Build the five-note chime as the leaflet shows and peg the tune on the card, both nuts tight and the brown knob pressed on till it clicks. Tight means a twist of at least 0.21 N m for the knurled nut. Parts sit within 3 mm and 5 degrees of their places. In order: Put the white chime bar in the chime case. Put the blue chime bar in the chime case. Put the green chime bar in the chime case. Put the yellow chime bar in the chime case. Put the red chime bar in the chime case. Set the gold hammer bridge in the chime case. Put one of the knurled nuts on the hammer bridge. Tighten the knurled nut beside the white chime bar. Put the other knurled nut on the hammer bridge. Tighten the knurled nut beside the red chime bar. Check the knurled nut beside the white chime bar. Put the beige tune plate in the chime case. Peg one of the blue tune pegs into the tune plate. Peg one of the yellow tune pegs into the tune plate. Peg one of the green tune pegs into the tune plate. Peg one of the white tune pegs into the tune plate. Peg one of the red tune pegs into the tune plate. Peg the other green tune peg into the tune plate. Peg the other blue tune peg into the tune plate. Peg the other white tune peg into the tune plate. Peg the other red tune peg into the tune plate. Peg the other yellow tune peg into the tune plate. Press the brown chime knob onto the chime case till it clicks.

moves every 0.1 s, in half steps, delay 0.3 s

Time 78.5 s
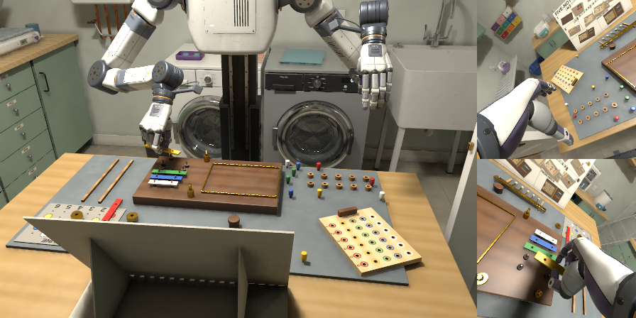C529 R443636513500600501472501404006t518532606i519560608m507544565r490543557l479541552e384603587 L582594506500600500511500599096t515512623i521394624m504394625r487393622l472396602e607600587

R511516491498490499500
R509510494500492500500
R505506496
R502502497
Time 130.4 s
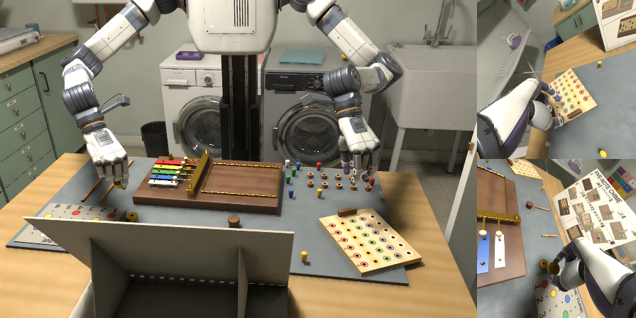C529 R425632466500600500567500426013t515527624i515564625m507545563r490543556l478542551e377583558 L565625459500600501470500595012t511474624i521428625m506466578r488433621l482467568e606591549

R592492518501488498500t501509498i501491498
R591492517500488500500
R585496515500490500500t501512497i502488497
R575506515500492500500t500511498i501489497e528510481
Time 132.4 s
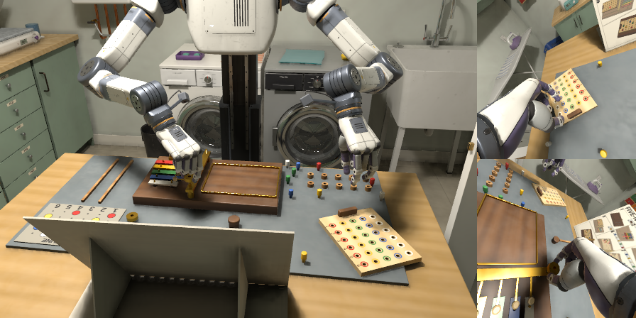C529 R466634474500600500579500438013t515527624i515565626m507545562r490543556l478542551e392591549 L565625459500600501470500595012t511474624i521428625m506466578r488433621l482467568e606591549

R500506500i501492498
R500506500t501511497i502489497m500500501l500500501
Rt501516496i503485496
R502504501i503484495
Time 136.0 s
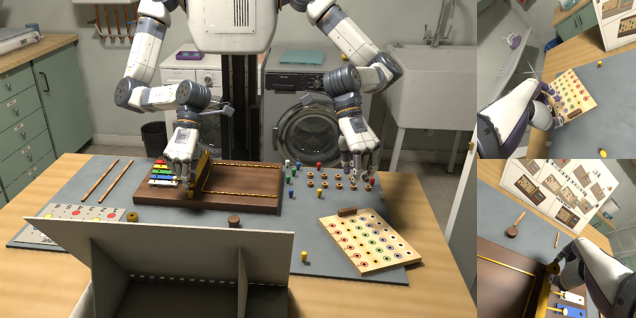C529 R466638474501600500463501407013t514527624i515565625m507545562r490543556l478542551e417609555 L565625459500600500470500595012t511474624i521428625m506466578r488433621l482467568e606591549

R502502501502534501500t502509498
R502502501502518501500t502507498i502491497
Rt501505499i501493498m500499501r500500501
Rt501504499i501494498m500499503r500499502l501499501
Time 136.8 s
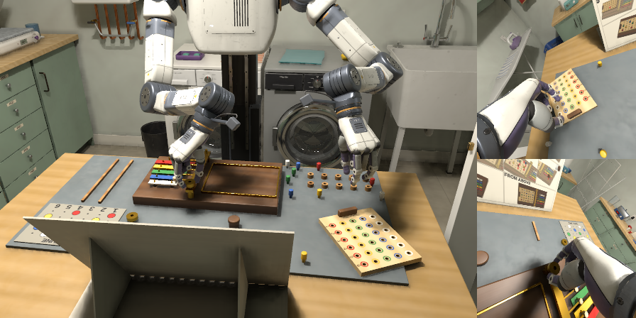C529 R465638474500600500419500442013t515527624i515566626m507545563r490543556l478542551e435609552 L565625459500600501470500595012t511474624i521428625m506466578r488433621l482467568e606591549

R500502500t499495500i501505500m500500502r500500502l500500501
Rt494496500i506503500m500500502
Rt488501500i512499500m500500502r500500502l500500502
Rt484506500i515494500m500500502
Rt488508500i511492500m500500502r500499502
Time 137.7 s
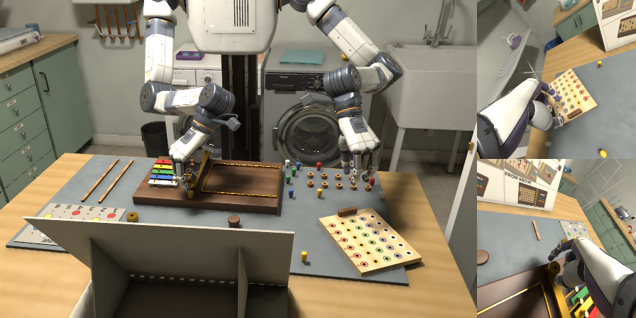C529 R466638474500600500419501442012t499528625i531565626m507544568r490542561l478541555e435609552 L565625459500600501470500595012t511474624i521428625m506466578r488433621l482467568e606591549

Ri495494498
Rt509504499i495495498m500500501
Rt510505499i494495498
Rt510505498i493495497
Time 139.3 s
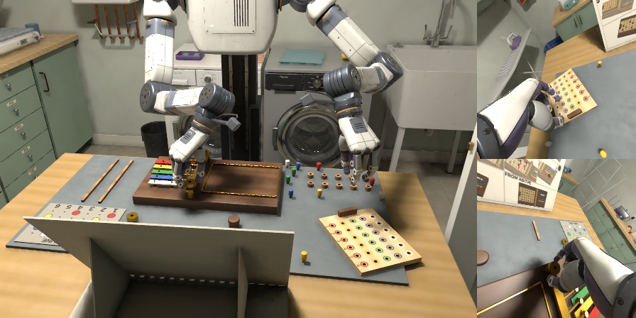C529 R466638474500600500419501442020t513523625i518570626m507544571r490541564l479541557e435609552 L565625459500600501470500595012t511474624i521428625m506466578r488433621l482467568e606591549

Rt501510499i500491499
Rt508511499i495489498
Rt508509499i494490498
Rt509505500i495493498
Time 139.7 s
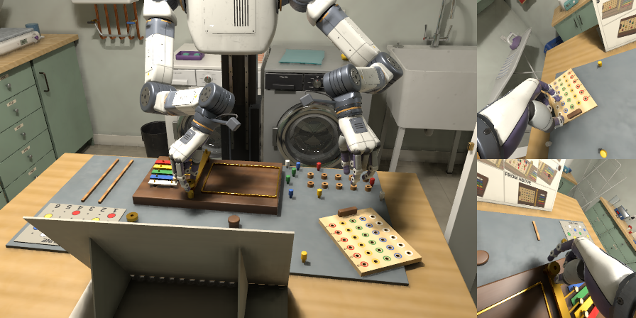C529 R466638474500600500419501442008t497531625i532562626m507544571r490541564l479541557e435609552 L565625459500600501470500595012t511474624i521428625m506466578r488433621l482467568e606591549

Ri495494498
Rt510504499i494495497
Rt511505499i493495497
Rt512505498i493494497
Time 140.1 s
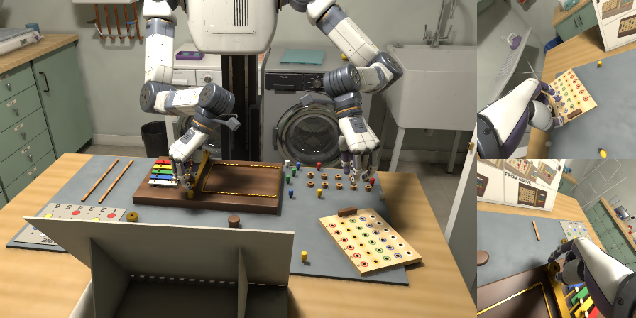C529 R466638474500600500419501442003t501534625i529559626m507544571r490541564l479541557e435609552 L565625459500600501470500595012t511474624i521428625m506466578r488433621l482467568e606591549

Rt512506498i493493497
Rt512508497i494492497
Ri495491497
Rt508510497
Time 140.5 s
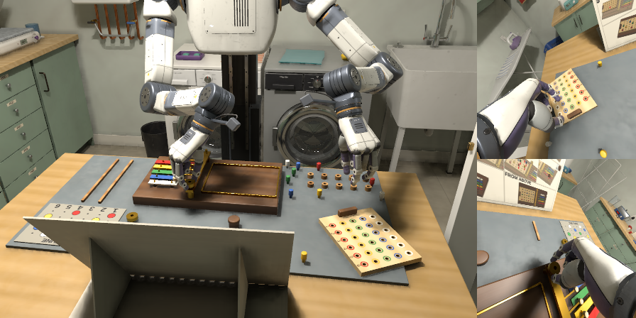C529 R466638474500600500419501442010t506529625i523564626m507544571r490541564l479541557e435610552 L565625459500600501470500595012t511474624i521428625m506466578r488433621l482467568e606591549

Rt503498500i498502500
Rt501495500i499505500
Rt498496500i501504500
Rt492498500i507502500
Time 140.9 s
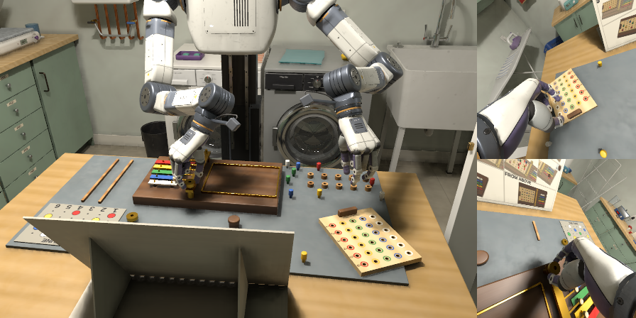C529 R465638474500600500419501442013t515527624i516566625m507544571r490541564l479541557e435610552 L565625459500600501470500595012t511474624i521428625m506466578r488433621l482467568e606591549

Rt486503500i513497500
Rt484507500i515493500
Rt489509500i510492500
Rt498509500i503492499
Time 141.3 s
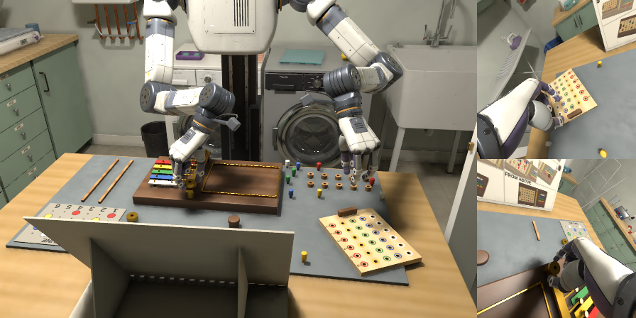C529 R466638474500600500419501442019t513523624i517570626m507544571r490541564l479541557e435609552 L565625459500600501470500595012t511474624i521428625m506466578r488433621l482467568e606591549

Rt506510499i496490498
Rt509510499i494489497
Rt509506500i495493499
Ri495494498
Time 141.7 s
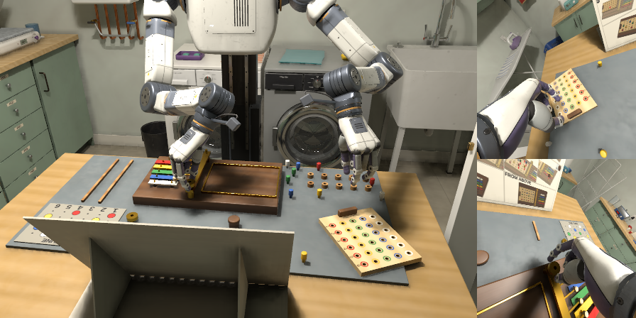C529 R466638474500600500419501442005t498533625i532561625m507544571r490541564l479541557e435609552 L565625459500600501470500595012t511474624i521428625m506466578r488433621l482467568e606591549

Rt509505499i494494497
Rt510505498i493494497
Rt511505498i493494497
Rt512506498i493493497
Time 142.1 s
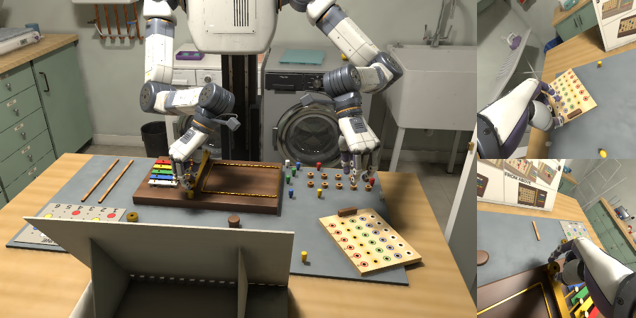C529 R466638474500600500419501442004t501533625i529560626m507544571r490541564l479541557e435609552 L565625459500600501470500595012t511474624i521428625m506466578r488433621l482467568e606591549

Rt512508498i494493497
Rt511509498i494492498
hold
Rt504499500i497501500
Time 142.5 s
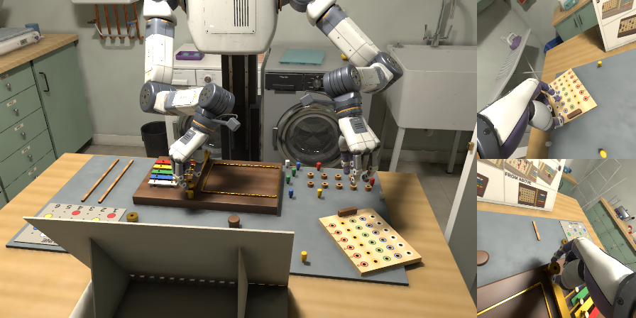C529 R466638474500600500419501442011t508528624i521564626m507544571r490541564l479541557e435609552 L565625459500600501470499595012t511474624i521428625m506466578r488433621l482467568e606591549

Rt502496500i499504500
Rt501495500
Rt495497500i504502500
Rt489501500i511499500
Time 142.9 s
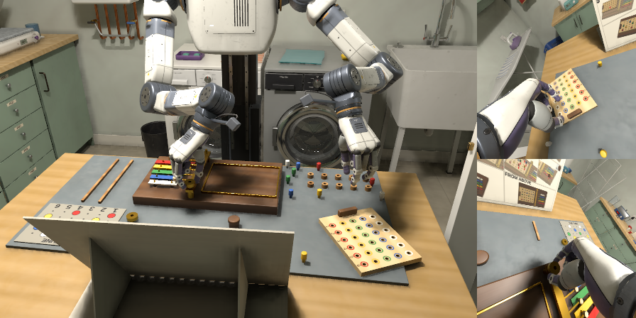C529 R466638474500600500419501442014t515526625i516567626m507544571r490541564l479541557e435609552 L565625459500600501470500595012t511474624i521428625m506466578r488433621l482467568e606591549

Rt484506500i515495500
Rt486508499i513493499
Rt494509499i506492499
Rt503510499i498491498
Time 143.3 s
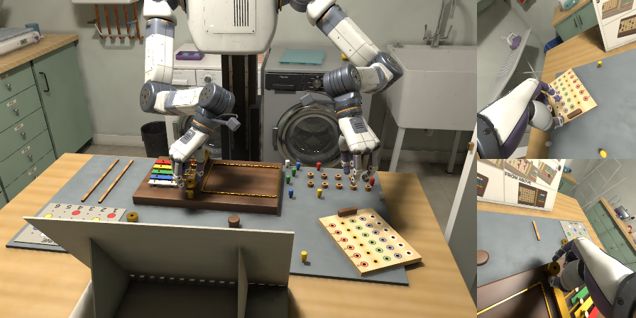C529 R466638474500600500419501442018t507524625i523569626m507544571r490541564l479541557e435609552 L565625459500600501470500595012t511474624i521428625m506466578r488433621l482467568e606591549

Rt508510499i494489498
Rt509506500
Ri495493498
Rt509505500i495494498
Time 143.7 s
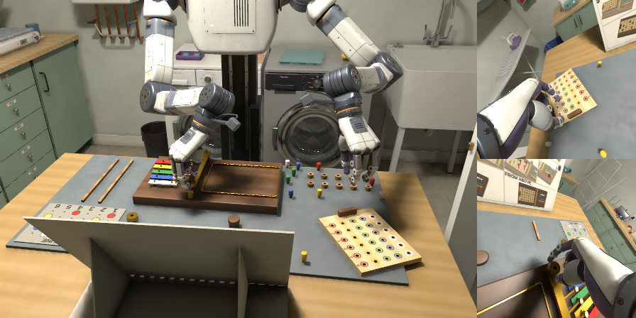C529 R466638474500600500419501442004t499533624i531560625m507544571r490541564l479541557e435609552 L565625459500600501470500595012t511474624i521428625m506466578r488433621l482467568e606591549

Rt510505499i494494497
Rt511505499i493494498
Rt512506498i493494497
Rt512507498i492493497
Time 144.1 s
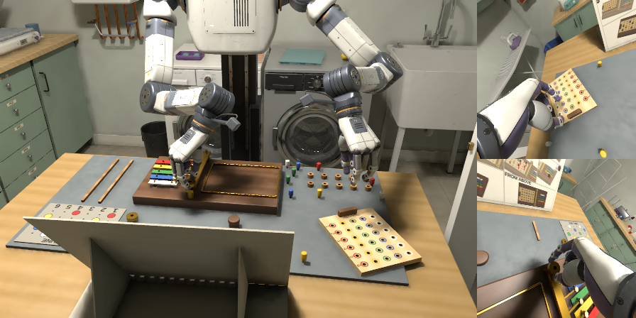C529 R466638474500600500419501442005t502533624i528560626m507544571r490541564l479541557e435609552 L565625459500600501470500595012t511474624i521428625m506466578r488433621l482467568e606591549

Rt512508498
Ri495491497
Rt505499500i496500500
Rt503497500i498503500
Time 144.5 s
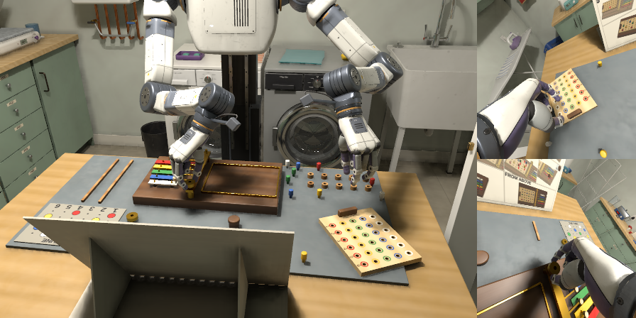C529 R466638474500600500419501442012t509528625i520565626m507544571r490541564l479541557e435609552 L565625459500600501470500595012t511474624i521428625m506466578r488433621l482467568e606591549

Rt501495499i499504500
Rt498497500i503503500
Rt491499500i508501500
Rt486504500i514496500
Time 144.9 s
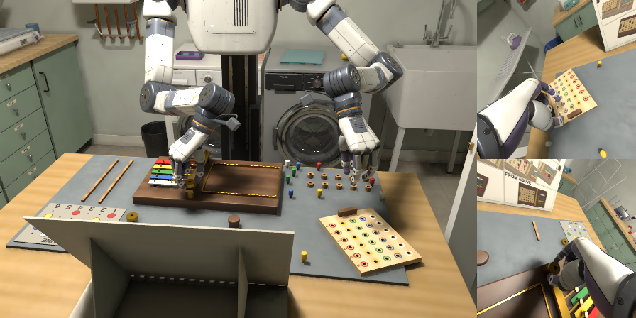C529 R466638474500600500419501442016t515525625i515568626m507544571r490541564l479541557e435609552 L565625459500600501470500595012t511474624i521428625m506466578r488433621l482467568e606591549

Rt484508500i514493500
Rt491509500i509492500
Rt500510499i501491499
Rt507511499i495490498
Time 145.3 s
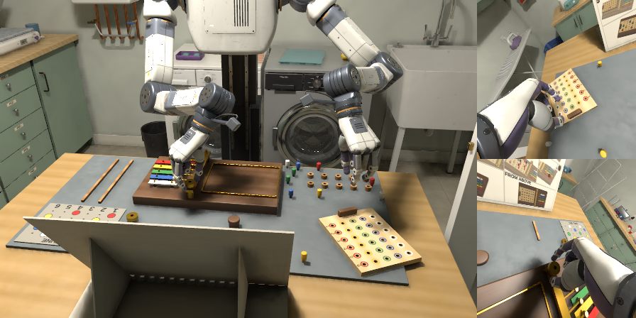C529 R466638474500600500419501442018t507524625i524569626m507544571r490541564l479541557e435609552 L565625459500600501470500595012t511474624i521428625m506466578r488433621l482467568e606591549

Rt508510499i493490497
Rt509505500i495493498
Ri495494498
Rt510504499i495494497
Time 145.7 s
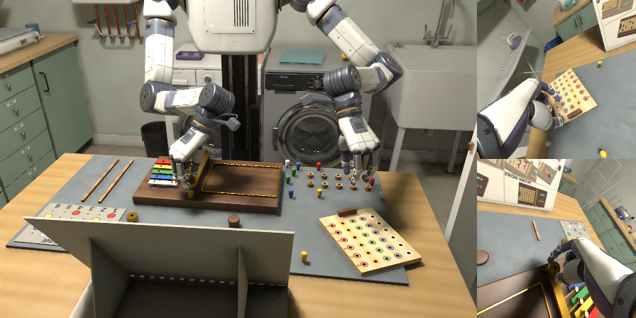C529 R466638474500600500419501442003t500534624i530559625m507544571r490541564l479541557e435609552 L565625459500600501470500595012t511474624i521428625m506466578r488433621l482467568e606591549

Rt511505498i494494497
Rt511505498i493494497
Rt512506498i493493497
Rt511508498i493492497
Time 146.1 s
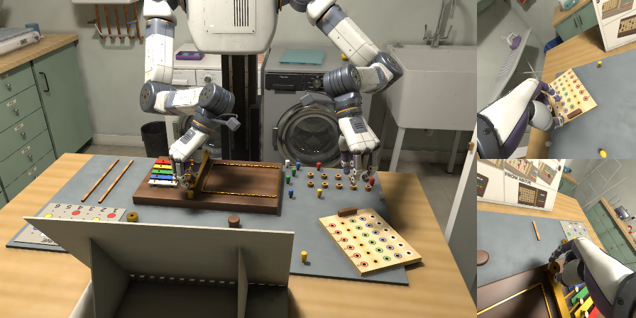C529 R466638474500600500419501442006t503532625i527561626m507544571r490541564l479541557e435609552 L565625459500600501470500595012t511474624i521428625m506466578r488433621l482467568e606591549

Rt510509498i494491498
Rt508510498
Rt504498500i498501500
Rt501495500i499504500
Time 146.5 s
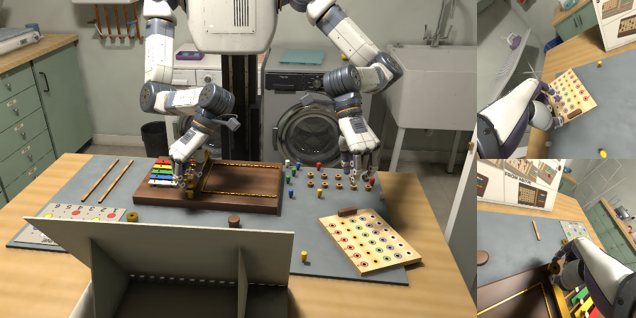C529 R466638474500600500419501442012t511528624i519565626m507544571r490541564l479541557e435609552 L565625459500600501470499595012t511474624i521428625m506466578r488433621l482467568e606591549

Ri501504499
Rt494498500i506502500
R500502500t487502500i512498500
Rt484507500i515494500
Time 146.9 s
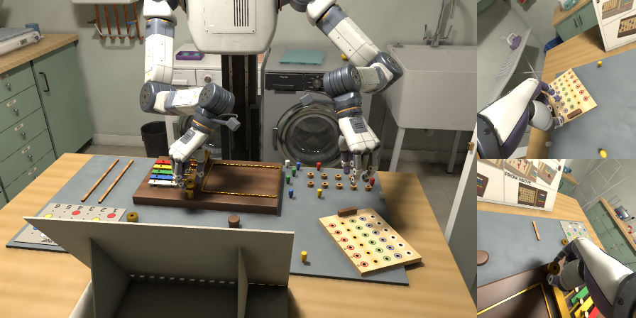C529 R466638474500600500419501442016t515525625i515568626m507544571r490541564l479541557e435609552 L565625459500600501470500595012t511474624i521428625m506466578r488433621l482467568e606591549

Rt488509500i511492500
Rt496509499i504492499
Rt504510499i497491498
Rt508510499i494490498
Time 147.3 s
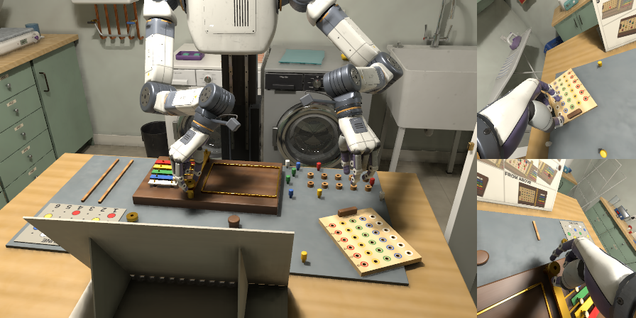C529 R466638474500600500419501442014t500526625i529566626m507544571r490541564l479541557e435610552 L565625459500600501470500595012t511474624i521428625m506466578r488433621l482467568e606591549

Rt509506500
Rt509505500i495493498
Rt509505499i495494497
Rt510505499i494494497
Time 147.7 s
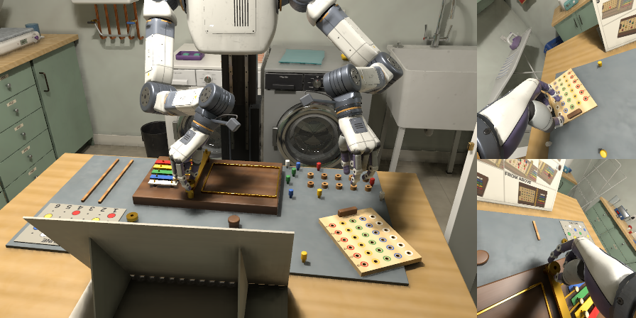C529 R466638474500600500419501442003t500534624i530560625m507544571r490541564l479541557e435610552 L565625459500600501470500595012t511474624i521428625m506466578r488433621l482467568e606591549

Rt511505498i493494497
Rt512506498i493494497
Rt512507498i493493497
Rt511509498i494492498
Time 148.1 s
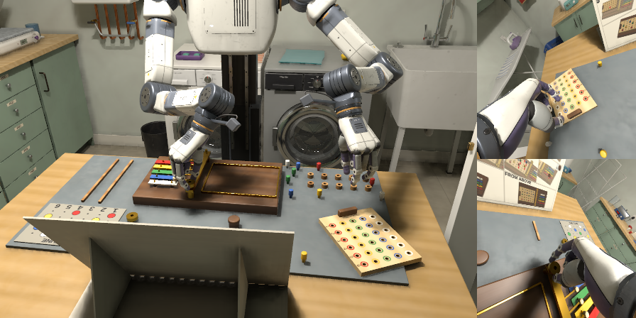C529 R466638474500600500419501442007t503531624i526562626m507544571r490541564l479541557e435610552 L565625459500600501470500595012t511474624i521428625m506466578r488433621l482467568e606591549

Rt509510498i495491498
Rt504499500i496500500
Rt502496500i498503500
Rt501495500i500504500
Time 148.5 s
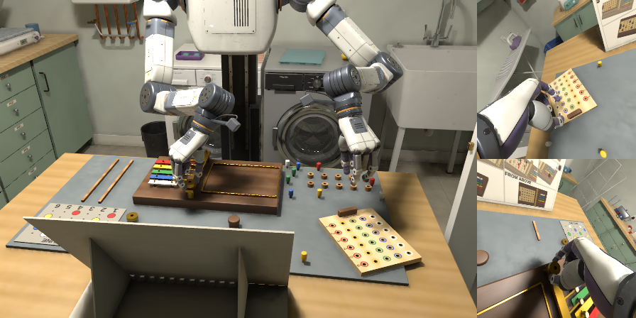C529 R466638474500600500419501442013t511527625i519566626m507544571r490541564l479541557e435610552 L565625459500600501470500595012t511474624i521428625m506466578r488433621l482467568e606591549

Rt497497500i504503500
Rt490500500i510500500
Rt485505500i515495500
Rt485508499i514492499
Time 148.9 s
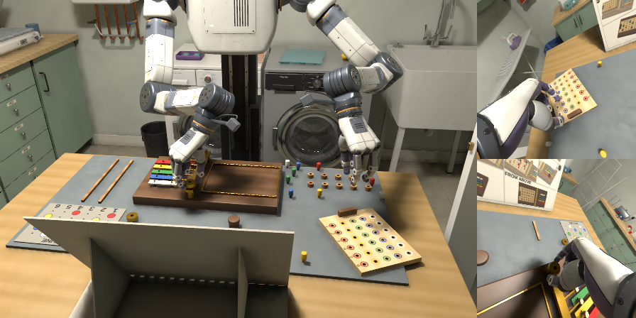C529 R466638474500600500419501442017t515524625i515569626m507544571r490541564l479541557e435610552 L565625459500600501470500595012t511474624i521428625m506466578r488433621l482467568e606591549

Rt492509499i507492499
Rt501510500i499491499
Rt507510499i494490498
Rt509510499i494490498
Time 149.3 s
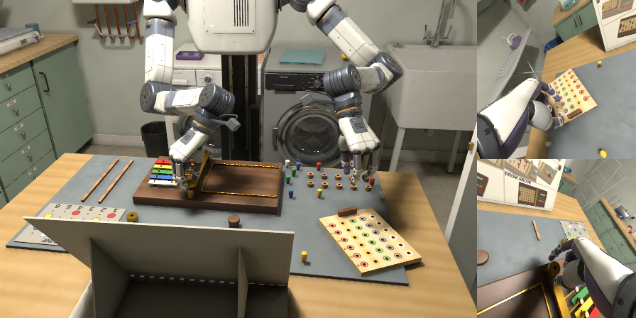C529 R466638474500600500419501442013t500527625i530565626m507544571r490541564l479541557e435610552 L565625459500600501470500595012t511474624i521428625m506466578r488433621l482467568e606591549

Rt509505500i495493498
Rt509505500i495494498
Rt510505499i494494497
Rt511505499i493494497
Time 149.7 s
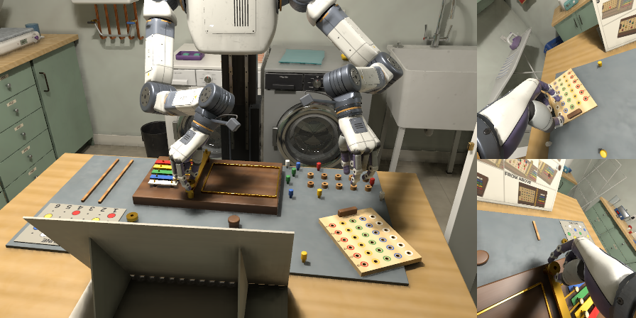C529 R466638474500600500419501442003t500534624i530559626m507544571r490541564l479541557e435610552 L565625459500600501470500595012t511474624i521428625m506466578r488433621l482467568e606591549

Rt512506498i493494497
Rt512507498i493493497
Rt512508497i494492497
Rt510509497i495491497
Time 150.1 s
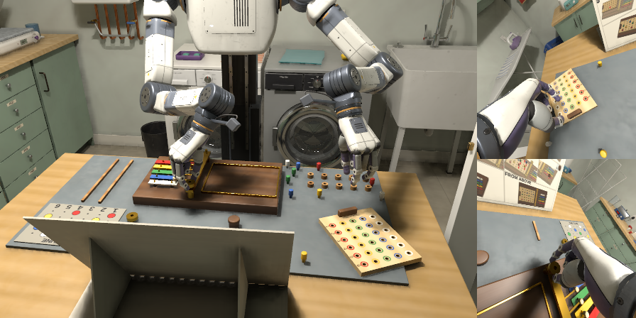C529 R466638474500600500419501442007t503531624i526562626m507544571r490541564l479541557e435610552 L565625459500600501470500595012t511474624i521428625m506466578r488433621l482467568e606591549

Rt508510497
Rt503498500i498502500
Rt501495500i499505500
Rt498496500i501504500
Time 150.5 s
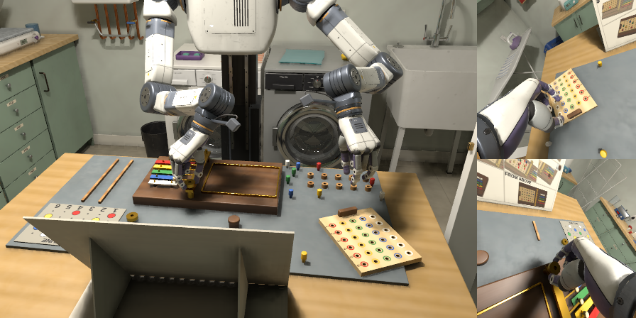C529 R465638474500600500419501442013t513527624i516566625m507544571r490541564l479541557e435610552 L565625459500600501470500595012t511474624i521428625m506466578r488433621l482467568e606591549

Rt493498500i507502500
Rt487503500i513497500
Rt485507500i515493500
Rt489509500i510492500
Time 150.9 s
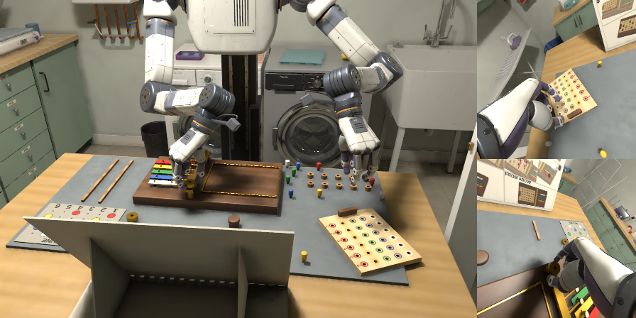C529 R466638474500600500419501442019t515523624i515570625m507544571r490541564l479541557e435610552 L565625459500600501470500595012t511474624i521428625m506466578r488433621l482467568e606591549

Rt497509500i502492499
Rt505510499i496490498
Rt509510499i494489497
Rt509506500i495493498
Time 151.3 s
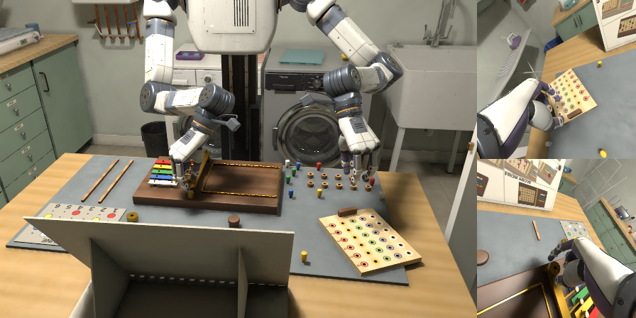C529 R466638474500600500419501442011t499528624i532564626m507544571r490541564l479541557e435610552 L565625459500600501470500595012t511474624i521428625m506466578r488433621l482467568e606591549

hold
Rt509505499i494494498
Rt510505499i493494498
Rt512505498i493494497
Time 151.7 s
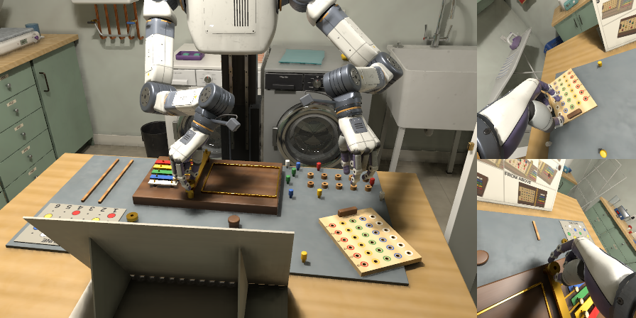C529 R466638474500600500419501442004t501533624i529560625m507544571r490541564l479541557e435610552 L565625459500600501470500595012t511474624i521428625m506466578r488433621l482467568e606591549

Rt512506498i493494497
Rt512508498i494493497
Rt511509498i495492498
Ri496491498
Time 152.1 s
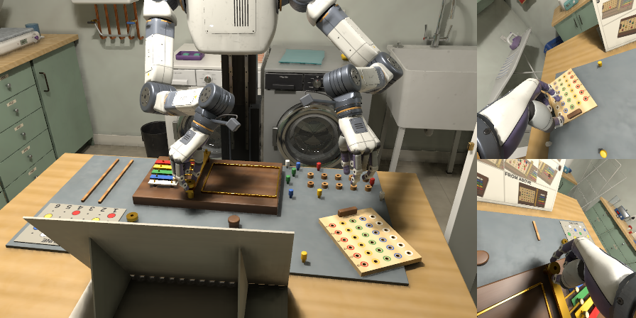C529 R466638474500600500419501442010t505529624i524563626m507544571r490541564l479541557e435610552 L565625459500600501470499595012t511474624i521428625m506466578r488433621l482467568e606591549

Rt504499500i497501500
Rt502496500i498504500
Rt500495499
Rt495497499i504502499
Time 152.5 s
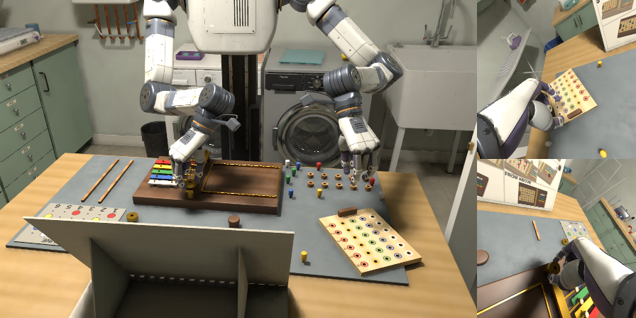C529 R466638474500600500419501442013t514527625i516566626m507544571r490541564l479541557e435610552 L565625459500600501470500595012t511474624i521428625m506466578r488433621l482467568e606591549

Rt489501500i511499500
Rt484506500i515495500
Rt486508500i513493500
Rt494509500i506492499
